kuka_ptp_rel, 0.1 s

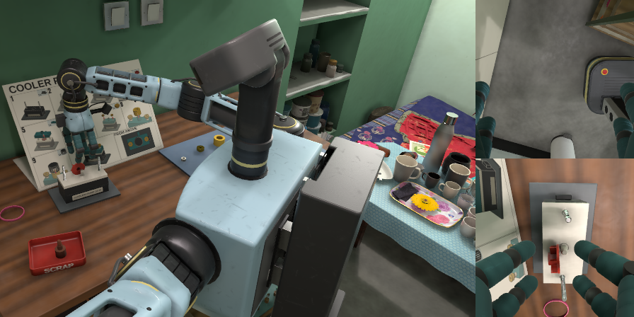R joints 85 23 -74 61 -102 100 62, 594 -166 135, 0 -1 -100, -90 44 0, 33, tips 19 -25 131, 19 25 131, -19 25 131, -19 -24 131. L joints 31 119 -26 111 -64 88 -83, 337 472 221, 0 0 -100, 0 -100 0, 112, tips 19 66 131, 19 -66 131, -19 -66 131, -19 66 131. Torso joints 636. Base. Camera -160 576 811, 32 -78 -55, -89 -44 11

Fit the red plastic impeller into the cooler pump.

R: PTP_REL {A1 -0.40, A2 -0.06, A3 -0.16, A4 -0.08, A5 -0.18, A6 -0.47, A7 -0.02}
R: GRIP(22.1)
